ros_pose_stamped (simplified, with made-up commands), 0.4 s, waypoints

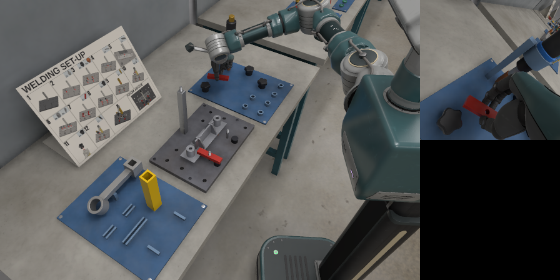R 419 -565 59, 0 0 -100, -17 -99 0, 15, tips 15 30 124, 24 60 125, 6 60 125, -10 40 57, -21 40 52. Base. Camera 399 471 860, 3 -65 -76, -100 -6 1
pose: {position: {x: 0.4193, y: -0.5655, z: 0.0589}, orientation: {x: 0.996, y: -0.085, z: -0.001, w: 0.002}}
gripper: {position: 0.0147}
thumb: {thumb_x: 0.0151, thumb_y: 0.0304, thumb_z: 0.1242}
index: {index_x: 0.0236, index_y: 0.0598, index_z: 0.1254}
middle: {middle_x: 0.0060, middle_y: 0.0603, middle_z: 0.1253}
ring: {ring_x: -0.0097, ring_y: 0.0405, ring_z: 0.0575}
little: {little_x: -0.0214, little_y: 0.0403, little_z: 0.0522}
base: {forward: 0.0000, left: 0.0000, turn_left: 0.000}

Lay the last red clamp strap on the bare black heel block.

pose: {position: {x: 0.4125, y: -0.5201, z: 0.0915}, orientation: {x: 0.985, y: 0.171, z: 0.001, w: -0.001}}
gripper: {position: 0.0003}
thumb: {thumb_x: 0.0173, thumb_y: 0.0505, thumb_z: 0.1169}
index: {index_x: 0.0218, index_y: 0.0491, index_z: 0.1216}
middle: {middle_x: 0.0052, middle_y: 0.0507, middle_z: 0.1212}
ring: {ring_x: -0.0106, ring_y: 0.0421, ring_z: 0.0560}
little: {little_x: -0.0217, little_y: 0.0420, little_z: 0.0507}
